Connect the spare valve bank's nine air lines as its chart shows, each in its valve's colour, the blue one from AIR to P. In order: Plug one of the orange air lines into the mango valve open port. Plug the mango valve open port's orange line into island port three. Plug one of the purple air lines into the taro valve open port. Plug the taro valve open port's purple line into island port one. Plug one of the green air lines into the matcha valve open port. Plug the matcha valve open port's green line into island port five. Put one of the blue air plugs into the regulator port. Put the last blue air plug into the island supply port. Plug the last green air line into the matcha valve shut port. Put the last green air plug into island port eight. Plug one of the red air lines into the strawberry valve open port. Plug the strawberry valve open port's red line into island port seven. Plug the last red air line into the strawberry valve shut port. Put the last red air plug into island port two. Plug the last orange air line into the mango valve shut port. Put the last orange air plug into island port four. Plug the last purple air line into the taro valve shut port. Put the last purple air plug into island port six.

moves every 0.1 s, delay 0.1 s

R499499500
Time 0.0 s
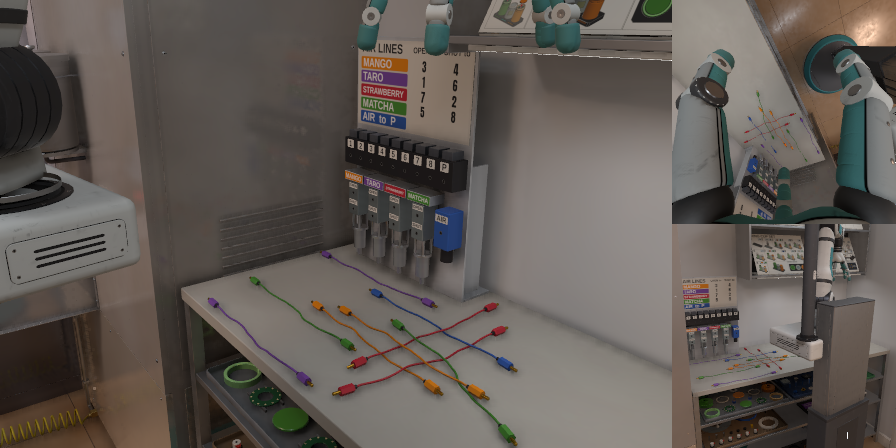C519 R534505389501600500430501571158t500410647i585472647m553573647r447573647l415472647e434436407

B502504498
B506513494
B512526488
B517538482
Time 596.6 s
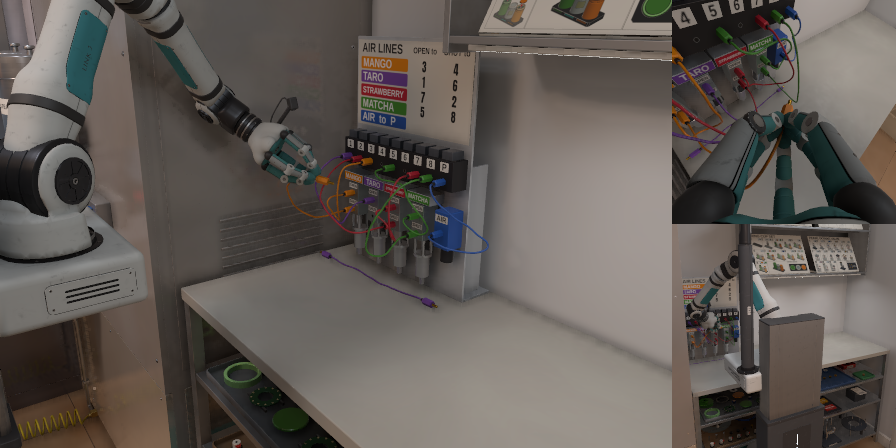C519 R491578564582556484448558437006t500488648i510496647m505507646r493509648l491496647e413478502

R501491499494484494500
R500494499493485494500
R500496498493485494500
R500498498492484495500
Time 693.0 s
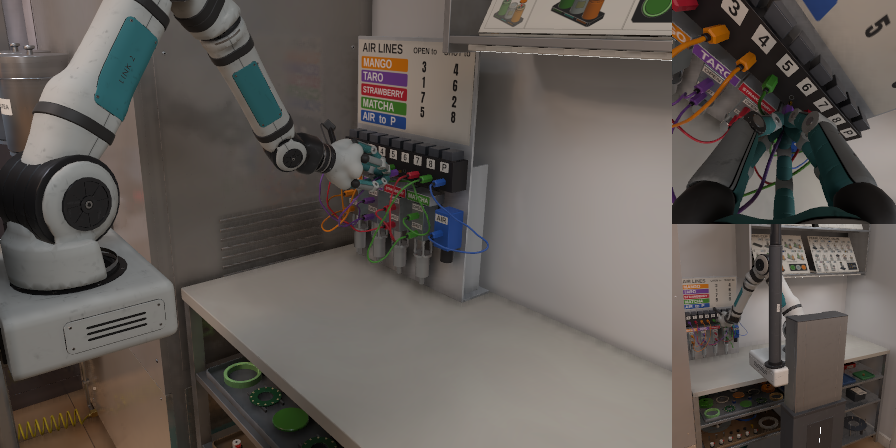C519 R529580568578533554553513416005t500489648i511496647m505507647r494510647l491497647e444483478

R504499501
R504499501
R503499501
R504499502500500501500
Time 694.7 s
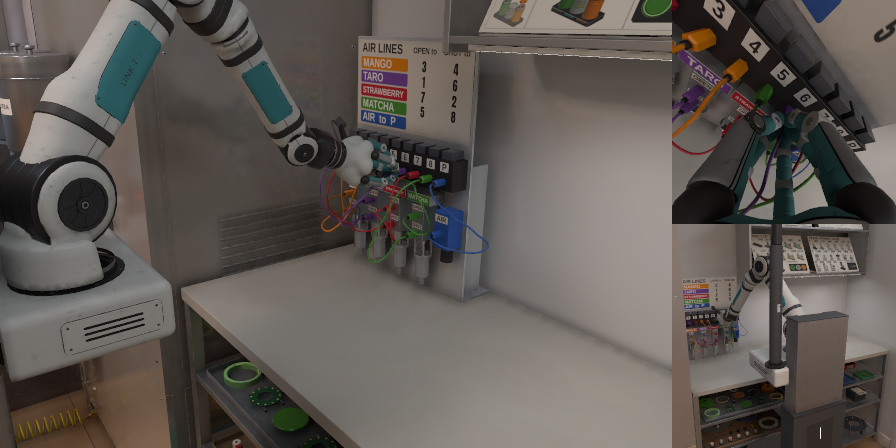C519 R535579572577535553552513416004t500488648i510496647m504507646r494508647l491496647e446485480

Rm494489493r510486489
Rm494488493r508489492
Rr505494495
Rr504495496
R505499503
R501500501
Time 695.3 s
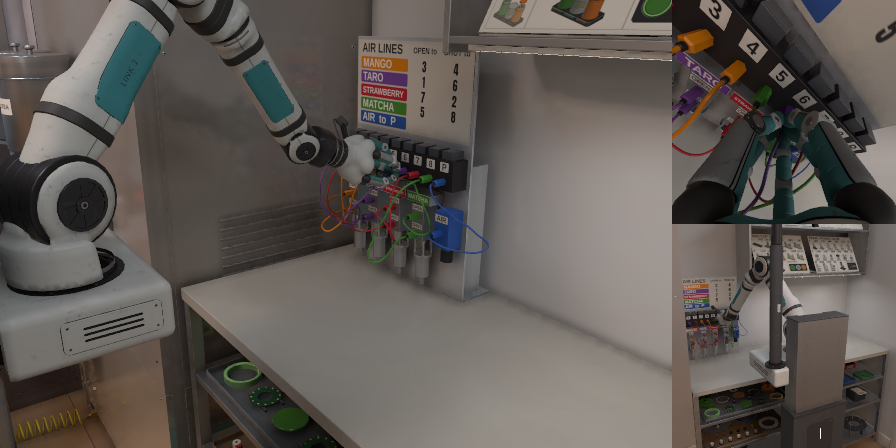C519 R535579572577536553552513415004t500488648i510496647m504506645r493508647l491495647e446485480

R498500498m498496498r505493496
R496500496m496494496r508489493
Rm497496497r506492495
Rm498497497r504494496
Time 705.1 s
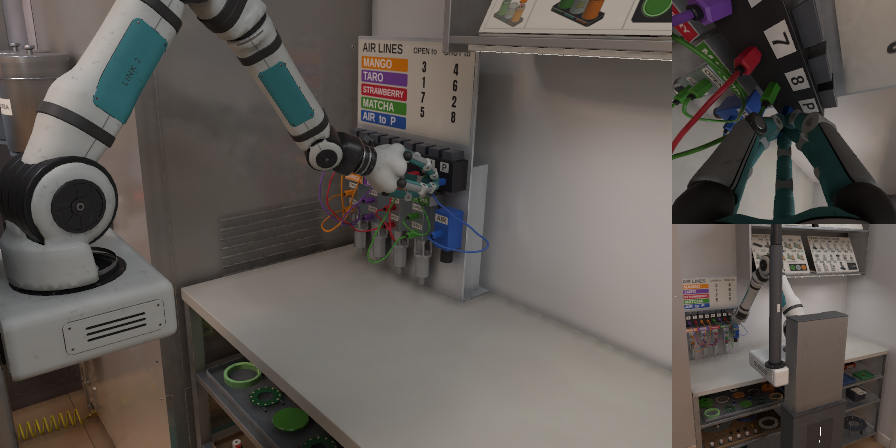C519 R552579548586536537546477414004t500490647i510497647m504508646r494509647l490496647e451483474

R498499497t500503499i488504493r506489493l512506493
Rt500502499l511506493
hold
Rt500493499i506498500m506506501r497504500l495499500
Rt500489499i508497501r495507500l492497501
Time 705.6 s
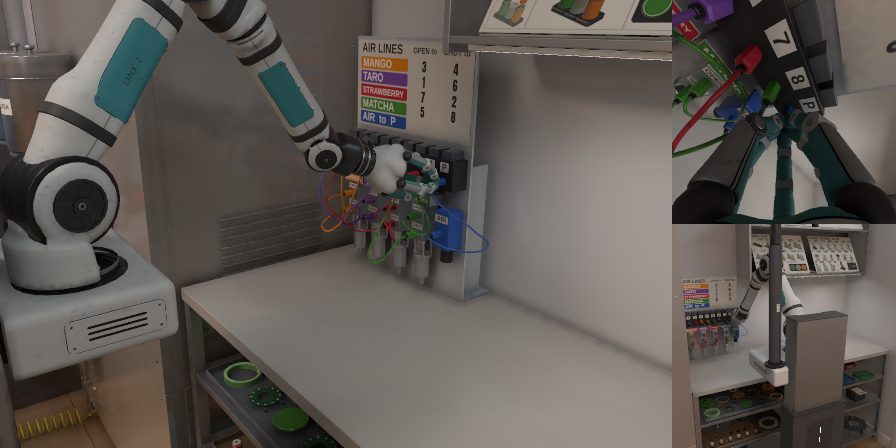C519 R552580548586535537546477414005t500490648i510497647m505508647r494509647l490496647e450483473

Rt500489499i508497500m506506501
Rt500488499i508497500m505507500r495507500l492498500
Rt500484500i508497500m505507500r495506500l492498500
Rt500484501i508497499m505507500r495506500l492498500
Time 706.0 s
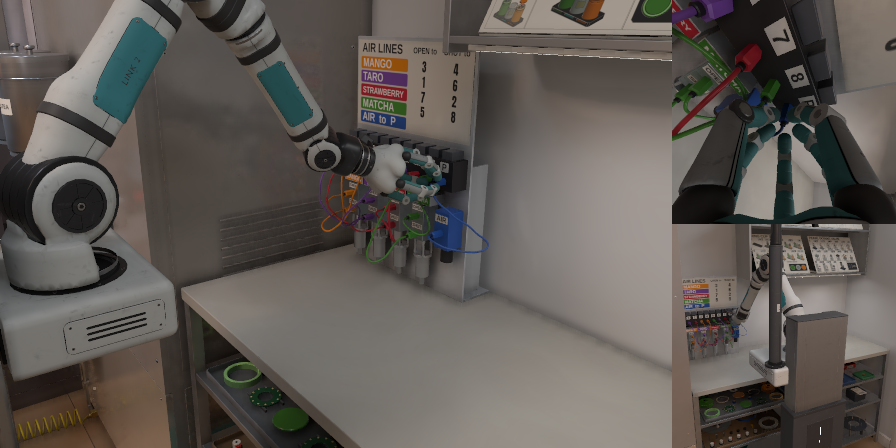C519 R552579547586535537546477414029t500475645i521493647m513517647r488518647l481493647e450483473

Ri508497499m505507499r495506499l492498499
Ri509497499m505507499r494507500l492498499
Ri510497500m506508499r494508500l491498499
Rm505507500r495507500l491498500
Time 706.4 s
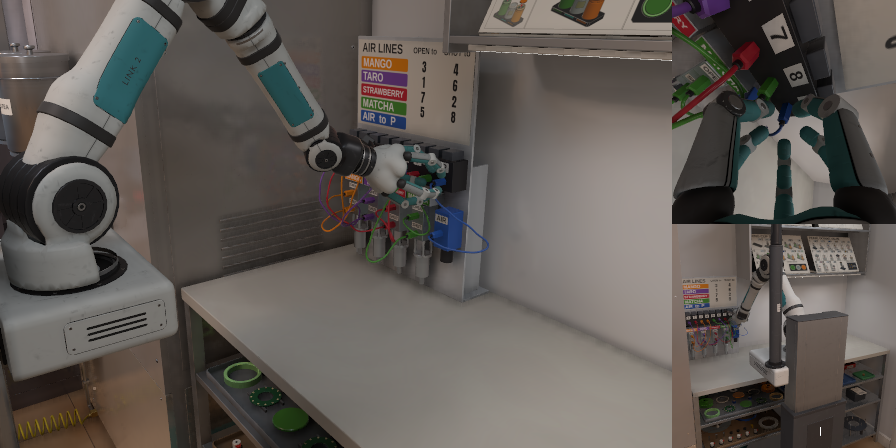C519 R552579547586535536546477414045t500469645i529490646m518524646r483524646l472490647e450483473

Rr497504500
Rl497499500
Rt500492501
Rt500487502
R497499500t500483503
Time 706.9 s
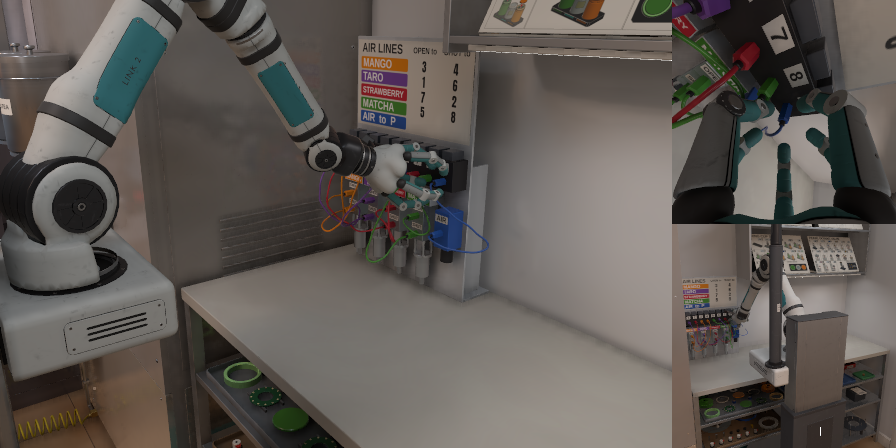C519 R552579547586535536546477414054t500469645i535489646m522530646r479529646l465489647e450483473

R492497498t500480503
R486495497t500478504
R483493496
R481492495t500486503
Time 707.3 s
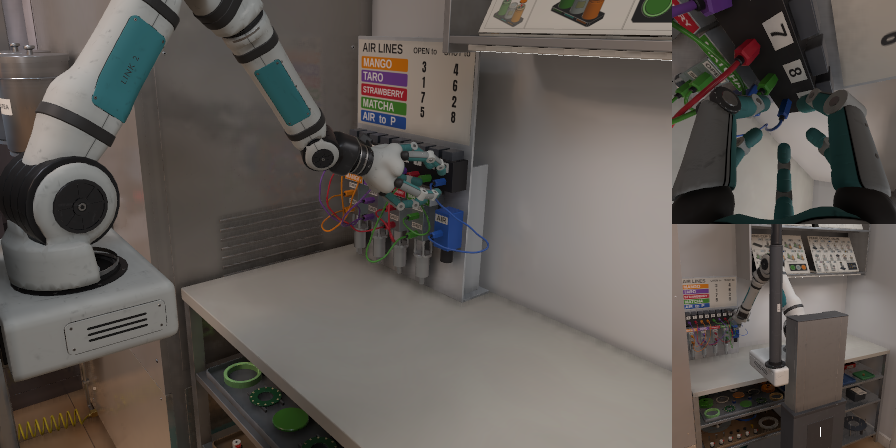C519 R549578545586536536545477414061t500458647i535489646m522530646r479529646l465489647e448481471

R473495489t500497501
R465497481t500505499
R466498476t500510498
R468499475
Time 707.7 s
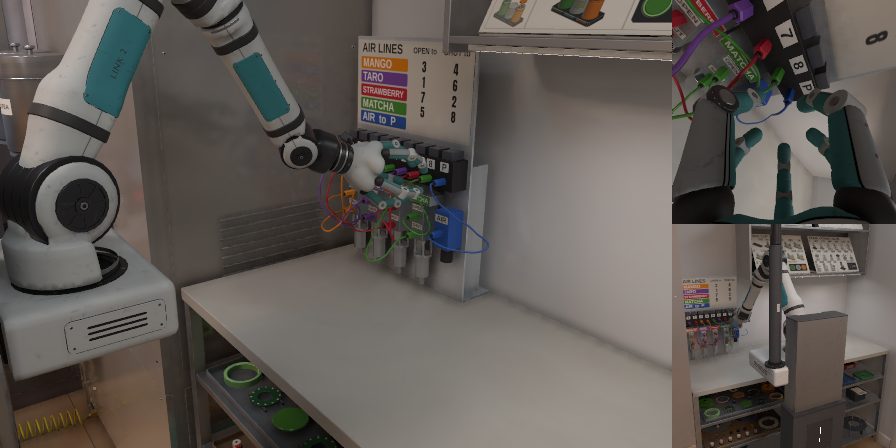C519 R539577541586535537546477414063t500454649i535489646m522530646r479529646l465489647e442477467

R469499475t500504499
R469499476t500502499
R473499479
R479500484
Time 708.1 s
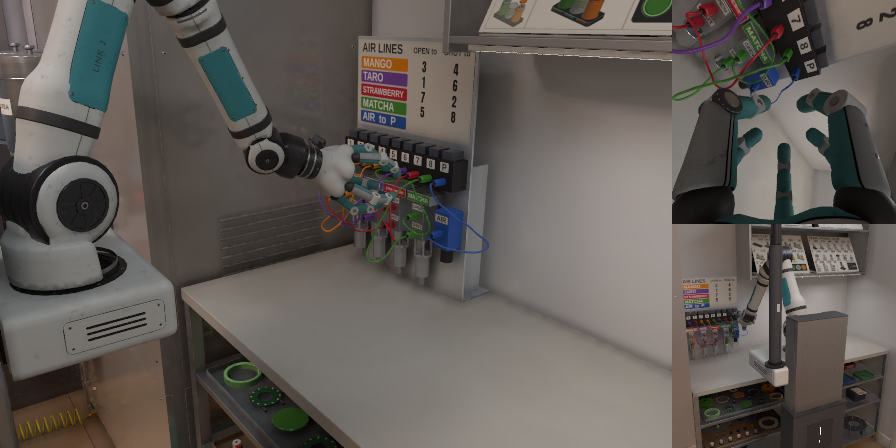C519 R525577531586535537546477414058t500463647i535489646m522530646r479529646l465489647e435472460

R489500490
hold
R500499499
R500499499
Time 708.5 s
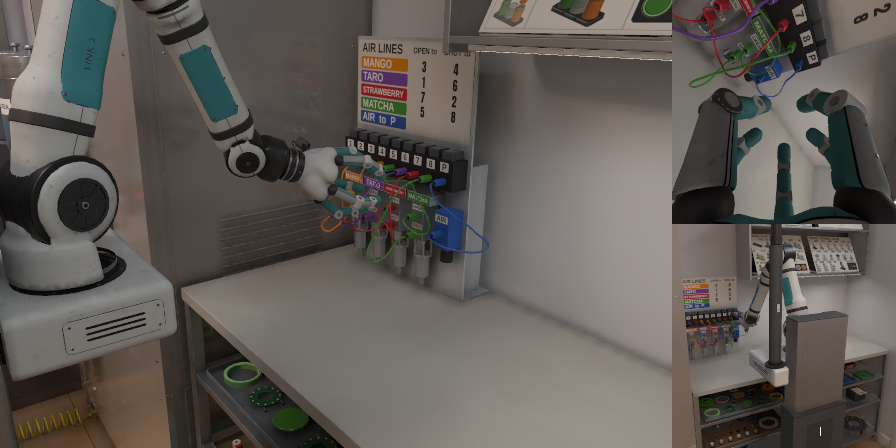C519 R519577526586535537546477414057t500463646i535489646m522530646r479529646l465489647e431471457

R498498499
R488493500
R476486503
R470482504
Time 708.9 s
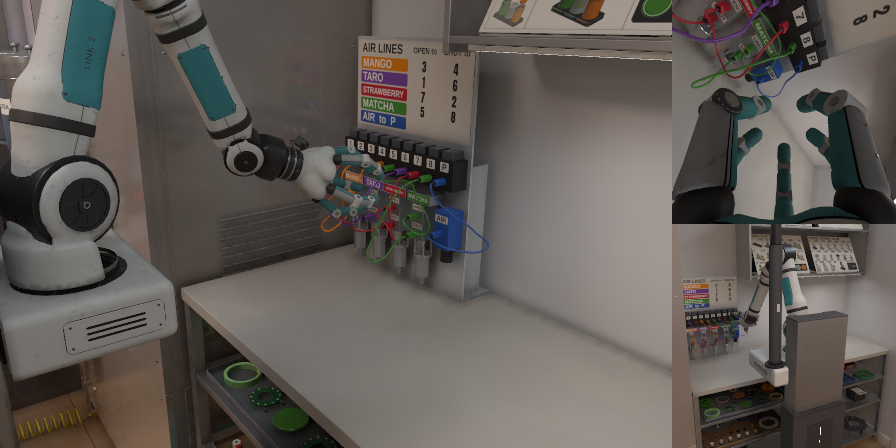C519 R517576527586536537546477414058t500463646i535489646m522530646r479529646l465489647e430470456

R469482504
R470482505
R470482505
R470482505
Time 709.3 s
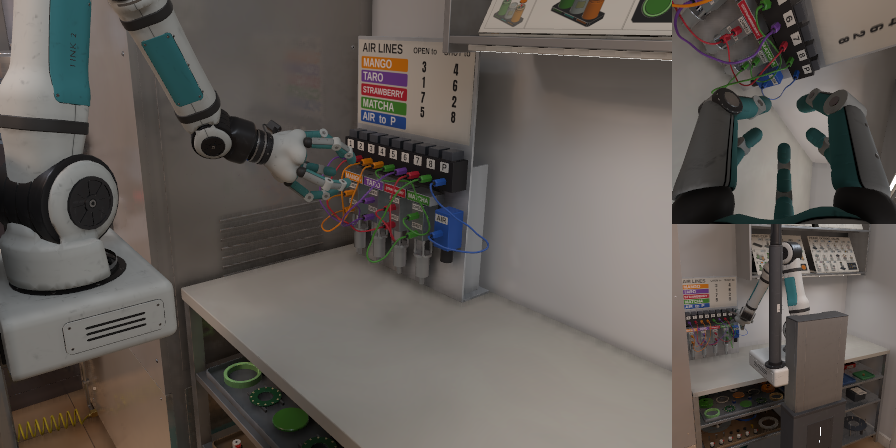C519 R504568529586535537546477414058t500463646i535489646m522530646r479529646l465489647e422468448

R472483504
R482489502
R494496500
hold
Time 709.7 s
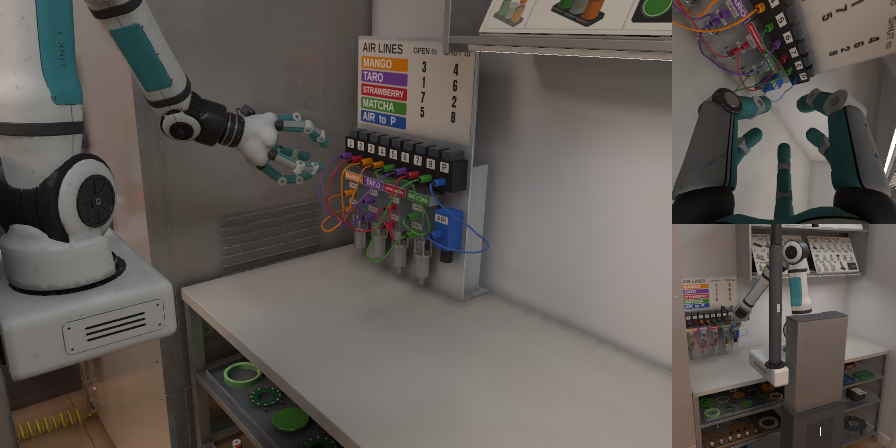C519 R492562531586535537546477414058t500463646i535489646m522530646r479529646l465489647e417467441

hold
hold
hold
hold
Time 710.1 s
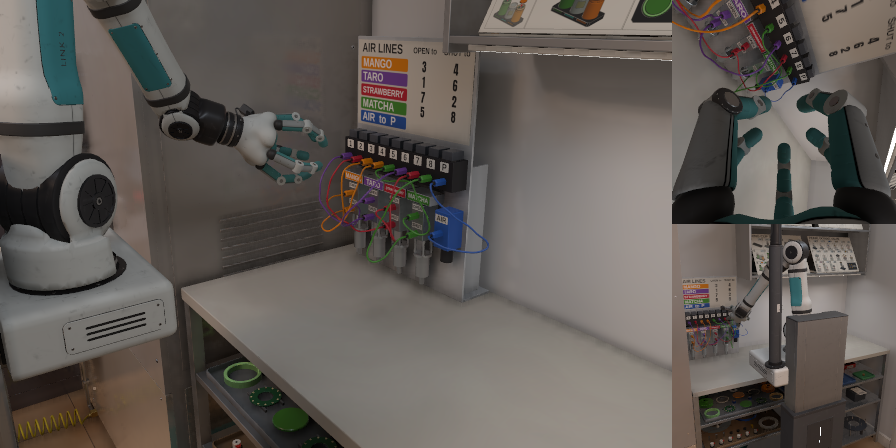C519 R492562532586535537546477414058t500463646i535489646m522530646r479529646l465489647e417467441

hold
hold
hold
hold
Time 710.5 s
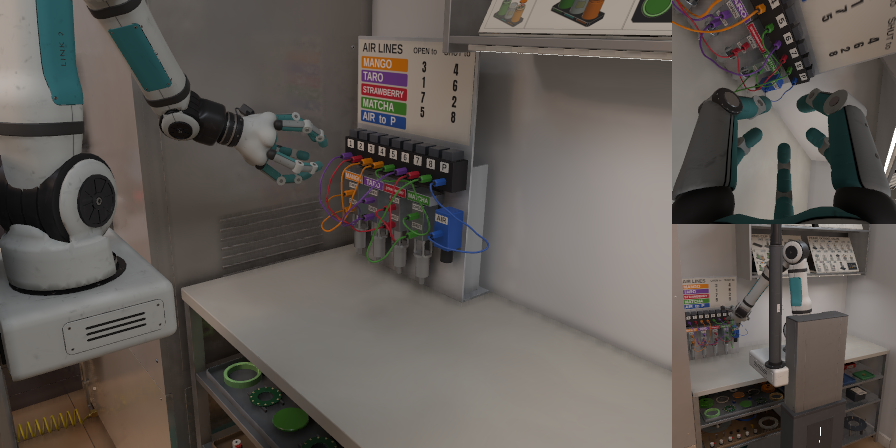C519 R492562532586535537546477414058t500463646i535489646m522530646r479529646l465489647e417467441

hold
hold
hold
hold
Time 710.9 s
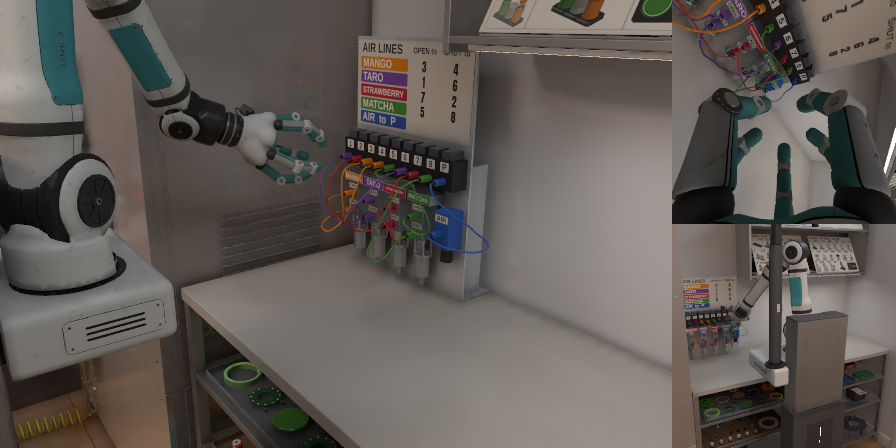C519 R492562532586535537546477414058t500463646i535489646m522530646r479529646l465489647e417467441

done
